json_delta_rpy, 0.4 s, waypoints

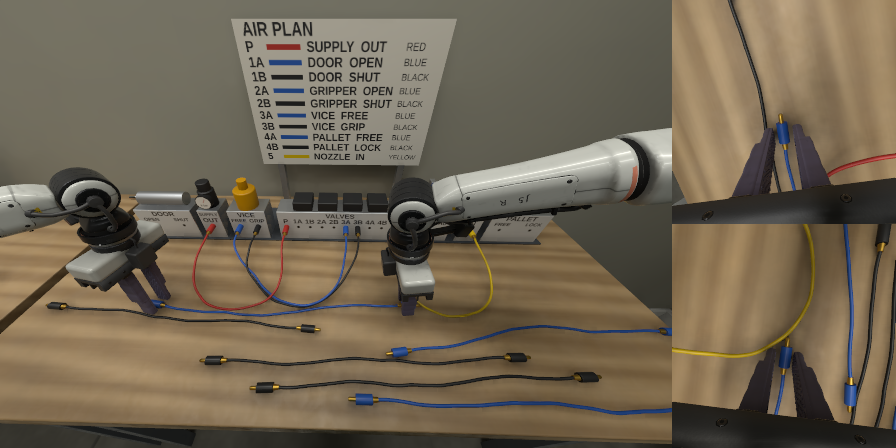R 403 -150 15, -1 -17 -99, -100 1 1, 23. L 407 382 18, -10 7 -99, 98 -18 -11, 25. Base. Head 0 41. Camera 154 0 455, 75 0 -66, 0 -100 0

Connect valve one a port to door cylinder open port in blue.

{"right": {"position": {"x": 0.0, "y": 0.1, "z": 0.2}, "grip": 0.00}, "left": {"position": {"x": 0.0, "y": 0.3, "z": 0.0}, "grip": 0.00}, "base": {"forward": -0.1, "left": 0.0, "turn_left": 0.0}}
